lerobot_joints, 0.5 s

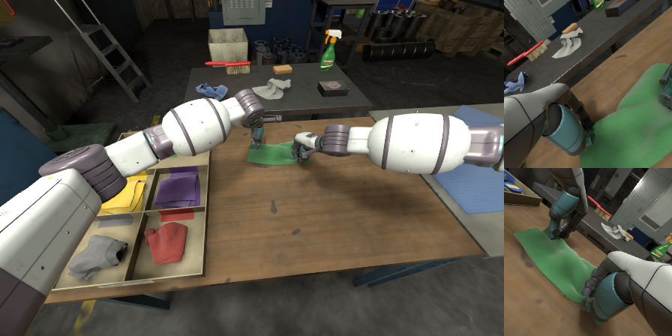R joints 105 60 -106 111 33 -45 69, 722 -259 819, 9 0 -100, 98 17 9, 0, tips 23 51 151, 30 71 153, 6 69 152. L joints 91 18 -77 84 43 -73 56, 806 -88 837, -14 0 -99, -98 17 13, 0, tips 23 -48 151, 29 -70 154, 6 -68 153. Torso joints 457. Base. Head -6 50. Camera 203 -7 1409, 63 -6 -77, -10 -100 0
{"right_j1.pos": 105.0, "right_j2.pos": 60.4, "right_j3.pos": -106.3, "right_j4.pos": 111.1, "right_j5.pos": 32.6, "right_j6.pos": -44.8, "right_j7.pos": 68.9, "right_grip.pos": 0, "right_thumb_x.pos": 22.6, "right_thumb_y.pos": 51.4, "right_thumb_z.pos": 150.9, "right_index_x.pos": 29.9, "right_index_y.pos": 71.4, "right_index_z.pos": 153.4, "right_middle_x.pos": 5.8, "right_middle_y.pos": 68.8, "right_middle_z.pos": 152.3, "left_j1.pos": 90.9, "left_j2.pos": 18.4, "left_j3.pos": -77.2, "left_j4.pos": 83.7, "left_j5.pos": 43.4, "left_j6.pos": -73.2, "left_j7.pos": 55.8, "left_grip.pos": 0, "left_thumb_x.pos": 22.7, "left_thumb_y.pos": -48.5, "left_thumb_z.pos": 151.3, "left_index_x.pos": 29.0, "left_index_y.pos": -69.9, "left_index_z.pos": 153.9, "left_middle_x.pos": 5.9, "left_middle_y.pos": -68.0, "left_middle_z.pos": 153.1, "t1.pos": 456.6, "forward.pos": 0.0, "left.pos": 0.0, "turn_left.pos": 0.0, "pan.pos": -5.7, "tilt.pos": 50.5}

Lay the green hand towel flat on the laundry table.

{"right_j1.pos": 106.2, "right_j2.pos": 60.2, "right_j3.pos": -106.5, "right_j4.pos": 110.6, "right_j5.pos": 35.8, "right_j6.pos": -44.8, "right_j7.pos": 66.8, "right_grip.pos": 0, "right_thumb_x.pos": 24.7, "right_thumb_y.pos": 71.8, "right_thumb_z.pos": 141.9, "right_index_x.pos": 29.5, "right_index_y.pos": 57.1, "right_index_z.pos": 147.9, "right_middle_x.pos": 6.6, "right_middle_y.pos": 63.5, "right_middle_z.pos": 150.2, "left_j1.pos": 90.9, "left_j2.pos": 18.4, "left_j3.pos": -77.2, "left_j4.pos": 83.7, "left_j5.pos": 43.3, "left_j6.pos": -73.2, "left_j7.pos": 55.8, "left_grip.pos": 0, "left_thumb_x.pos": 24.1, "left_thumb_y.pos": -70.3, "left_thumb_z.pos": 142.2, "left_index_x.pos": 28.9, "left_index_y.pos": -52.9, "left_index_z.pos": 146.8, "left_middle_x.pos": 6.8, "left_middle_y.pos": -62.4, "left_middle_z.pos": 150.2, "t1.pos": 456.3, "forward.pos": 0.1, "left.pos": 0.0, "turn_left.pos": 0.0, "pan.pos": -5.7, "tilt.pos": 50.4}
